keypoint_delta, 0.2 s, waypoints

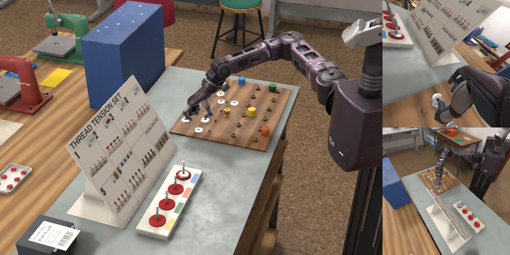R 8 1071 1610, 5 98 -20, -97 0 -23, 28, tips 13 11 91, 13 67 91, 5 36 62, -9 34 55, -18 33 50. Base. Camera 1127, -1 57 82, 100 2 0

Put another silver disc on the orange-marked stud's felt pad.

R501525502500501500500501500t500500500i500500500m500500499r500500500l500500500 B500500500
